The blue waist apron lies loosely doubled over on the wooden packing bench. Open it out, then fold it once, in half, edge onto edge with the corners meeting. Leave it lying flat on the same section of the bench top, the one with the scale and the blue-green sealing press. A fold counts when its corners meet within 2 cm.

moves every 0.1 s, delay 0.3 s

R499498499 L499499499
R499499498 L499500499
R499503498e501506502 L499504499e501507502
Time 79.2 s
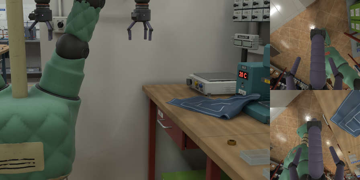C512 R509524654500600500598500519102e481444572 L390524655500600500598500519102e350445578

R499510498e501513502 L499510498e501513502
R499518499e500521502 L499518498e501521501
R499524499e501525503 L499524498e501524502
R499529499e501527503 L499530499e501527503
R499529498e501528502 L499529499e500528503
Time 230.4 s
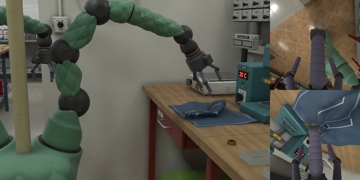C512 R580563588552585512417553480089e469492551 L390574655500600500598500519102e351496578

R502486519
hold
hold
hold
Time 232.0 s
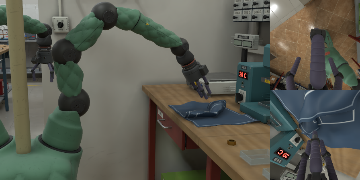C512 R577583599551585515422553468017e474497553 L390574655500600500598500519102e351496578

R500513496485500494515
R502505495490500496500
R505500494498500499528
R507499492505500502500
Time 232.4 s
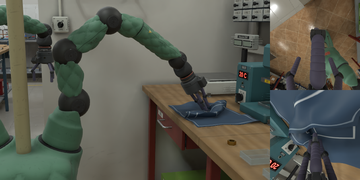C512 R577593597554584506424552462017e477501555 L390574655500600500598500519102e351496578

R507500491507500503532
R507501491506500503500
R507500491505500502516
R509500491504500501500
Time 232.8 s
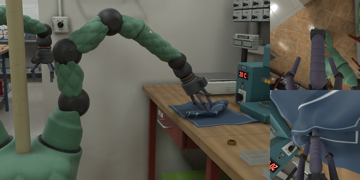C512 R579592596555584506424552462056e477501556 L390574654500600500598500519102e351496579

R509500491504500501520
R510501491
R510502491502500501520
R510502492502500501500
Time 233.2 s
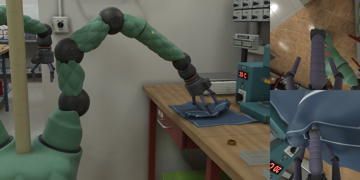C512 R582593594553584510423553464080e479500556 L390574655500600500598500519102e351496578

R510503492
hold
hold
hold
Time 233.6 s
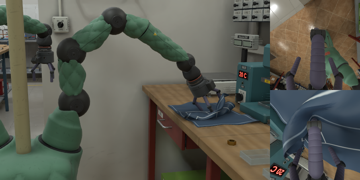C512 R585593591552585513422553466102e481500556 L390574655500600500598500519102e351496578

hold
hold
hold
hold
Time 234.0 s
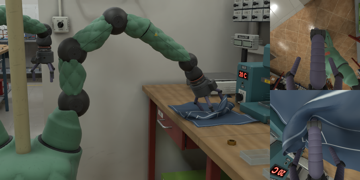C512 R586593591551585514422552466102e482501556 L390574655500600500598500519102e351496579

R503498497504501500500
R502495495507501501490
R500492489507501501490
R496491483505500500490
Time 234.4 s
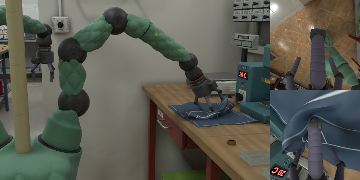C512 R586593591550585514422552466102e482501556 L390574655500600500598500519102e351496579

R493491479503500500500
R493494477502500500490
R495497477501500500490
R497500478500500500490
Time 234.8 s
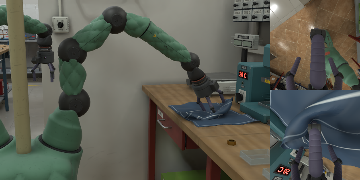C512 R585592587550585519421553470092e480499555 L390574655500600500598500519102e351496578

R498502484497500499490
R498502491493500498490
R498502497490500496490
R498502500488500496490
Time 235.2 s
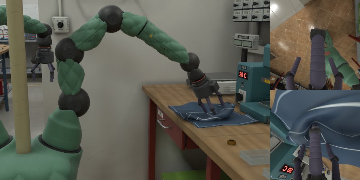C512 R584592580550585520421553470072e478499554 L390574655500600500598500519102e350496578

R498504500485500495490
R500506500483500494490
R502505497489500496490
R505504494498500499490
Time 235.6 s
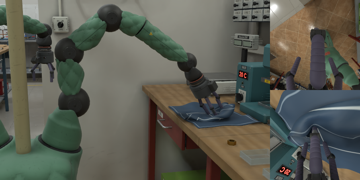C512 R584592580553584510423553464051e478498554 L390574655500600500598500519102e351496579

R507501491504501502504
R508499490507501502523
R508499491506500502500
R509499491505500501537
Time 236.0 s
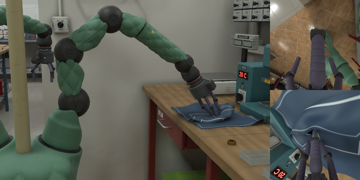C512 R585593579555583504424552460035e478499554 L390574655500600500598500519102e351496579

R509500491504500501500
R510501491504500501540
R509502492503500501525
R509502492503500501519
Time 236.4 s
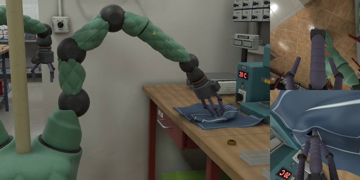C512 R588592577554584509423553464061e481498554 L390574655500600500598500519102e351496578

R510502492502500501500
R510503492502500501500
R508502494
hold
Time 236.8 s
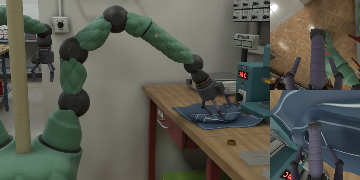C512 R591593575552584512422553466100e483499555 L390574655500600500598500519102e351496578

hold
R501501498
hold
hold
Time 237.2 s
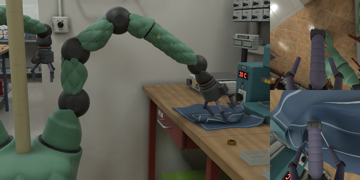C512 R593594574552585513422553466100e485500555 L390574655500600500598500519102e351496578

hold
R499478499502500500500
R499456500504500501500
R497436507505501501500
R493431515505502501500
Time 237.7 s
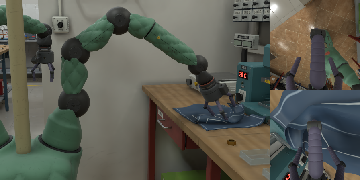C512 R593593574551585513422552466100e485500555 L390574655500600500598500519102e351496578

R488435526504504501500
R486440535503506501500
R483445541502507501500
R483449542501507501500
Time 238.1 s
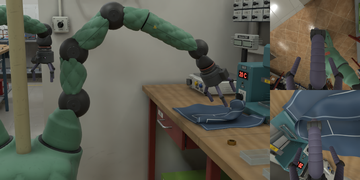C512 R591573578551584516421554471101e478495554 L390574655500600500598500519102e350496578

R487463530501505500500
R493478517501503500500
hold
R499497500
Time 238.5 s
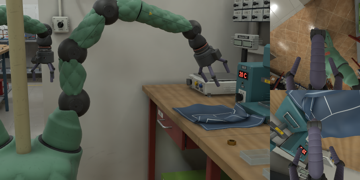C512 R586557591551585514418553477101e474491553 L390574655500600500598500519102e351496578

hold
hold
R501521498
R503544498500501500500
R504565497
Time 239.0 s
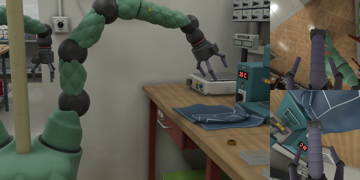C512 R586556592551585514418553479101e474491553 L390574655500600500598500519102e351496578

R504570497
R503570497500501500500
R501568498
R500557498
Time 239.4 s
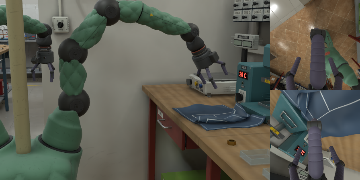C512 R587569592551585513418553479101e478494554 L390574655500600500598500519102e351496578

R499541500
R495522509501502499500
R491509519500503499500
R488505529501504500500
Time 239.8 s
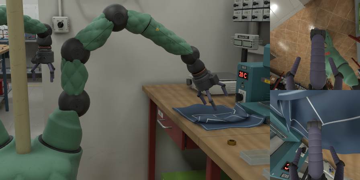C512 R588591592551585513417553480101e484499557 L390574655500600500598500519102e350496578

R487505533500505501500
R487504535501506501500
R486504534501506500500
R486503534501506500500
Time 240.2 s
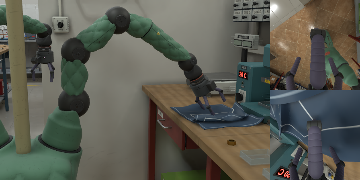C512 R586593597552584511417553482102e484501558 L390574654500600500598500519102e351496579

R487503532501505500500
R490502524
R494502513501502500500
hold
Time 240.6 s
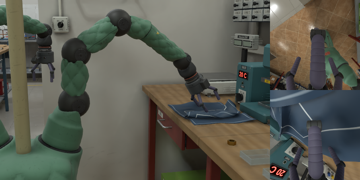C512 R582594608553585507416553487101e485503561 L390574655500600500598500519102e351496579

R498502501
hold
hold
R498485500
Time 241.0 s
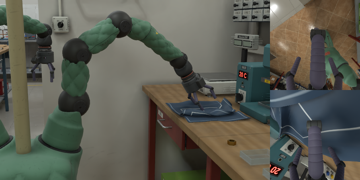C512 R580594613553585506416553489101e485504562 L390574655500600500598500519102e351496578

R499468500501499500474
R503452500501497500500
R508445499501494500460
R516448500500490500460
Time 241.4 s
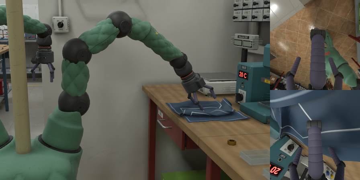C512 R580593613552585506416553489100e484503562 L390574655500600500598500519102e351496578

R521453501500487500460
R518467501500489500460
R510480499501494500460
R503491499500498500461
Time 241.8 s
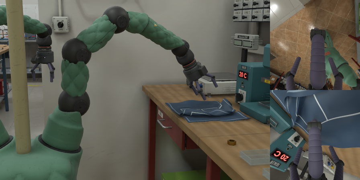C512 R583577614552585511417553483086e483498560 L390574655500600500598500519102e350496578

hold
hold
hold
hold
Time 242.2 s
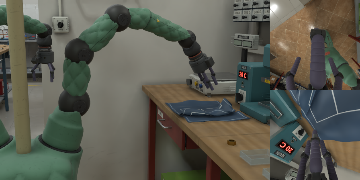C512 R587571614551585514418553477020e484498560 L390574655500600500598500519102e350496578

hold
R506515491499498499500
R513531483497497499500
R518546477495496499500
R518544478495496498500
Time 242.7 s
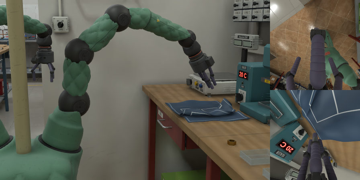C512 R587571614551585514419553477018e484498560 L390574655500600500598500519102e350496578

R505515490498499499500
R493486502502502500500
R492483502502502500500
R500504492500500500500
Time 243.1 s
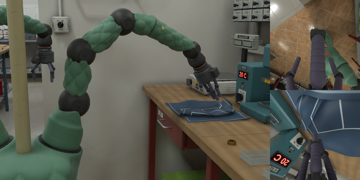C512 R593585607551585512420552471018e489502561 L390574655500600500598500519102e350496578

R510530482497498500500
R515539478496497499500
R511530482492498496500
R506517487488499494500
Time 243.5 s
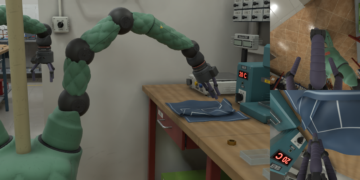C512 R592584607551585512420553472018e488501561 L390574655500600500598500519102e350496578

R501508492484499493500
R501503495483500494514
R502502493491500498500
R505501492500501501528
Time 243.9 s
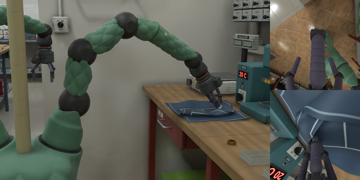C512 R595592602555583504423553464018e491505562 L390574655500600500598500519102e350496578

R507501489506501503500
R507502489507500503535
R507503490506500503500
R507502491505500502514
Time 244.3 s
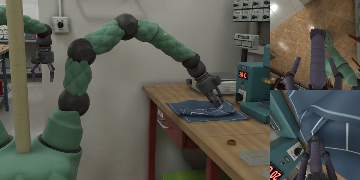C512 R597592600557582500424553462040e492506563 L390574655500600500598500519102e351496578

R508500491505500502500
R508500491504500501519
R509500491503500501500
R509501491502500501519
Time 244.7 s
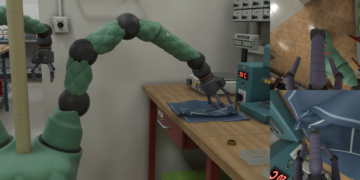C512 R599593598554584505422553465072e493505562 L390574655500600500598500519102e351496578

R510501491502500501500
R510501492502500500500
R507500494
hold
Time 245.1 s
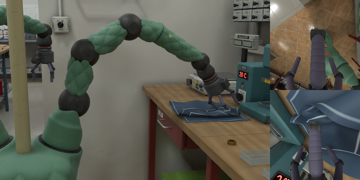C512 R602593596553584508422552467099e495506561 L390574655500600500598500519102e350496578

hold
hold
R500500498
hold
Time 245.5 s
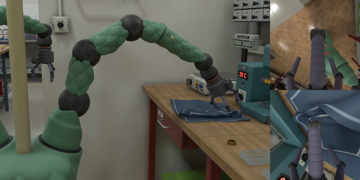C512 R604593594553584509422553468100e496507561 L390574655500600500598500519102e350496578

hold
R499479498503500501500
R497459498505500502500
R491440499507501502500
R481435501506503502500
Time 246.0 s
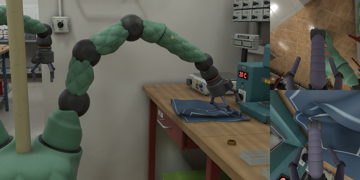C512 R604594594553584509422553468099e496506561 L390574655500600500598500519102e350496578

R470439503505505501500
R462444505504506501500
R456448506503506501500
R456453506502506501500
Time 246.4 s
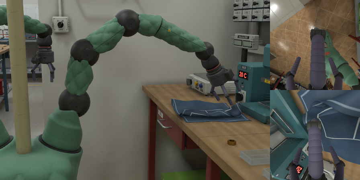C512 R601577594551585514420553472101e489499558 L390574654500600500598500519102e350496578

R467466504501505501500
R481481502
hold
R498498499
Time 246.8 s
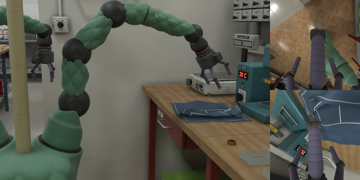C512 R588561597552584513418554480101e476492554 L390574655500600500598500519102e350496578

hold
hold
hold
R480510501500502500474
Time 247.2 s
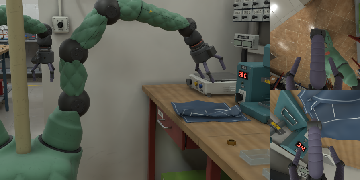C512 R585558597552585512417553481101e475492553 L390574655500600500598500519102e351496578

R461522502500504500460
R444532503500505500460
R439536502500505500460e469503481
R442541499499505500460
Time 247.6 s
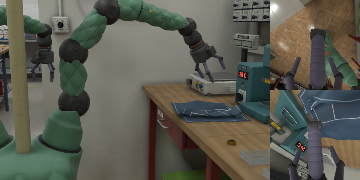C512 R583560597552585511417553482101e472491552 L390574655500600500598500519102e351496578

R446546495497504500460
R454551488495503499469
R463554482494502500500
R478546476498501500500
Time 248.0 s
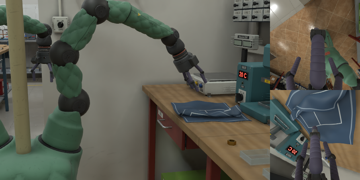C512 R564572598553585508417553487042e463492546 L390574655500600500598500519102e351496578

R491534472501500501500
R499519473497500500500
R501510477488500499500
R501504486484500498500
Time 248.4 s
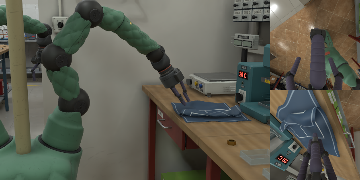C512 R554588593553584503417553486018e459495544 L390574655500600500598500519102e351496579

R502501492483500497500
R501501496485500497500
R500502497487500498514
R501502495495500500500
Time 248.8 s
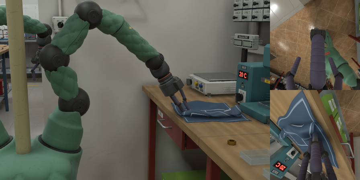C512 R554592586554584494417552480018e461496545 L390574655500600500598500519102e351496578

R503502492503500501528
R504501489509500502500
R505500488510500502540
R506500488508500502539
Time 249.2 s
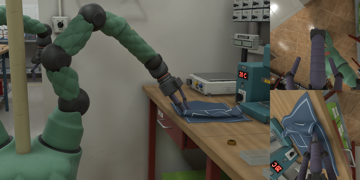C512 R554592586556581485418552474017e462497546 L390574655500600500598500519102e351496579

R506502489506500501538
R506501490505500501500
R506501490505500501513
R507501489
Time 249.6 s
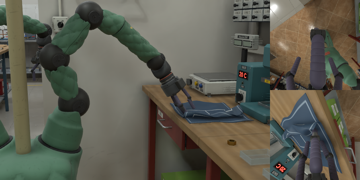C512 R556592582555584493417552480064e460496546 L390574654500600500598500519102e351496579

R508502490503500500519
R509501489502500500500
R509501490502501499500
R506500492
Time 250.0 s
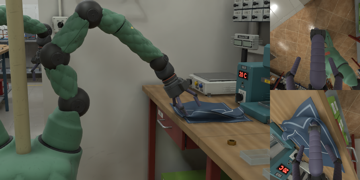C512 R559593580554584498417552482088e460495547 L390574655500600500598500519102e351496579

hold
R501499497500500500500
hold
hold
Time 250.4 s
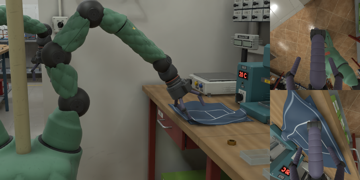C512 R561593577554584499417553484100e461494548 L390574655500600500598500519102e351496578

hold
hold
R501478499503500500500
R504457502506500500494
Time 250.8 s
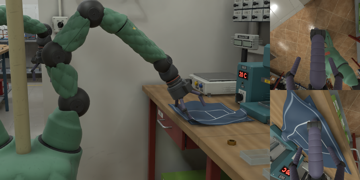C512 R561593577554584500417553484100e461494548 L390574655500600500598500519102e351496579

R513441509507499500500
R521439517506498501487
R531445526504497501500
R538450532503497501483
R541454534502497500500
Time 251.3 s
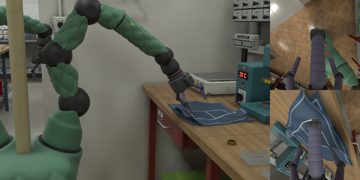C512 R564581578554584504417554486101e458490547 L390574654500600500598500519102e351496578

R540457534502497500500
R528468524
hold
R505492504
